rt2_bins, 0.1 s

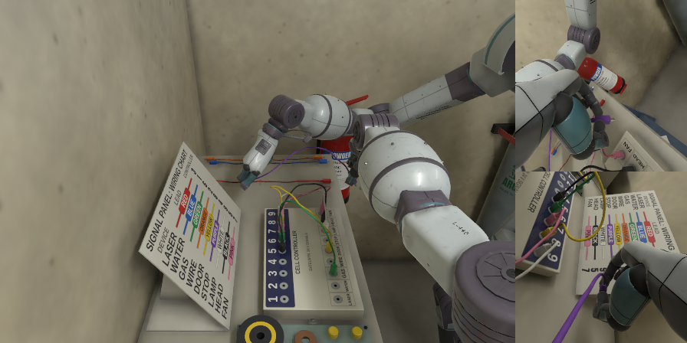R 790 -147 109, 41 -18 -90, 43 90 1, 1, tips 24 43 133, 28 72 135, 9 56 78. L 487 -94 162, 30 -11 -95, 33 94 0, 0, tips 23 -43 133, 27 -72 136, 9 -55 79. Base. Camera 703 747 761, 5 -83 -56, -100 -4 -3

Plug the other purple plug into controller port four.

0 126 131 133 134 140 122 255 128 128 128 128 128 128 128 128 128 128 135 128 127 125 128 255 128 128 128 128 128 128 128 128 128 128 128 128
